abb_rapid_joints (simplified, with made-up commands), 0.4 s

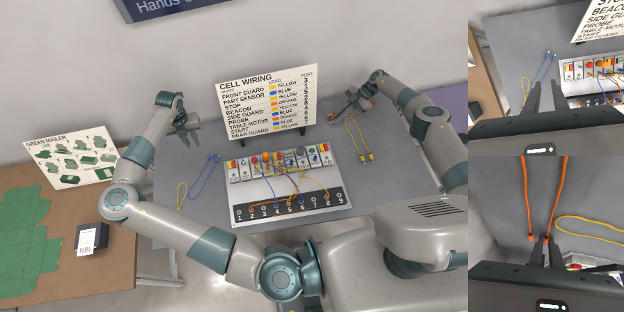R joints 71 19 -93 26 -47 78 72, 747 -177 18, -14 65 -74, -98 -21 0, 14. L joints 111 63 -110 92 -81 88 28, 600 482 275, 0 0 -100, 0 -100 0, 27. Torso joints 773. Base. Camera 29 250 1163, 47 7 -88, -13 -98 -15
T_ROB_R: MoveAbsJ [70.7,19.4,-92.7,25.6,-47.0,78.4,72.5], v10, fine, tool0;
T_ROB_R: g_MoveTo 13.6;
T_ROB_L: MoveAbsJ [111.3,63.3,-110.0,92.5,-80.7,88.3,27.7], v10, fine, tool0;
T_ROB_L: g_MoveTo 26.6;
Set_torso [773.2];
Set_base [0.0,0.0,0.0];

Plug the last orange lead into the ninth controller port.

T_ROB_R: MoveAbsJ [78.1,30.8,-93.1,50.5,-48.8,74.1,83.7], v300, fine, tool0;
T_ROB_R: g_MoveTo 0.3;
T_ROB_L: MoveAbsJ [111.4,63.4,-110.0,92.7,-80.7,88.3,27.8], v10, fine, tool0;
Set_base [0.0,-0.2,0.0];
